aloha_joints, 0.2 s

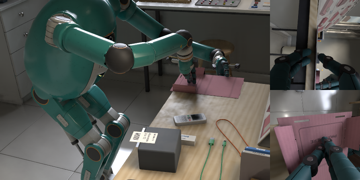R joints 106 50 -75 98 92 -65 -20, 515 2 17, 0 35 -94, 0 94 35, 0, tips 0 21 144, 12 23 158, -12 22 157. L joints 55 40 -19 66 139 -53 82, 641 126 -1, 39 -92 1, 0 1 100, 15, tips 0 15 146, 12 -16 146, -12 -18 146. Torso joints 350. Base. Camera 915 -1310 725, -39 79 -47, 91 41 -8
[0.968, 0.696, -0.337, 1.153, 2.418, -0.928, 1.425, 0.12, 0.000, 0.015, 0.146, 0.012, -0.016, 0.146, -0.012, -0.018, 0.146, 1.853, 0.873, -1.311, 1.716, 1.612, -1.141, -0.343, 0.00, 0.000, 0.021, 0.144, 0.012, 0.023, 0.158, -0.012, 0.022, 0.157, 0.350, 0.000, 0.000, 0.000]

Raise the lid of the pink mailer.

[0.971, 0.692, -0.337, 1.152, 2.419, -0.929, 1.425, 0.06, 0.000, 0.010, 0.146, 0.012, -0.012, 0.146, -0.012, -0.014, 0.146, 1.851, 0.863, -1.320, 1.706, 1.607, -1.146, -0.342, 0.00, 0.000, 0.035, 0.134, 0.012, 0.014, 0.156, -0.012, 0.010, 0.156, 0.350, 0.000, 0.000, 0.000]
